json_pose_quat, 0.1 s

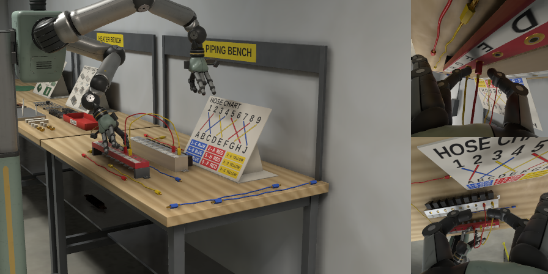R 641 -249 293, 0 -2 -100, 7 -100 2, 24, tips 0 -22 129, 23 103 129, 0 20 131, -23 102 129. L 336 -210 87, 44 -50 -74, 71 70 -4, 28, tips 0 24 145, 23 -97 134, 0 -22 146, -23 -97 134. Base. Camera -220 -2426 608, 37 90 -21, 92 -38 0
{"right": {"position": [0.641, -0.249, 0.293], "rotation": [0.011, 0.999, 0.037, -0.001], "gripper": 0.024, "thumb": [0.000, -0.022, 0.129], "index": [0.023, 0.103, 0.129], "middle": [0.000, 0.020, 0.131], "ring": [-0.023, 0.102, 0.129]}, "left": {"position": [0.336, -0.210, 0.087], "rotation": [0.322, 0.356, 0.864, -0.157], "gripper": 0.028, "thumb": [0.000, 0.024, 0.145], "index": [0.023, -0.097, 0.134], "middle": [0.000, -0.022, 0.146], "ring": [-0.023, -0.097, 0.134]}, "base": [0.000, 0.000, 0.000]}

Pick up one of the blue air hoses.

{"right": {"position": [0.641, -0.249, 0.292], "middle": [0.000, 0.020, 0.130], "ring": [-0.023, 0.102, 0.130]}, "left": {"position": [0.328, -0.191, 0.100], "index": [0.023, -0.103, 0.129], "middle": [0.000, -0.023, 0.146], "ring": [-0.023, -0.103, 0.129]}}
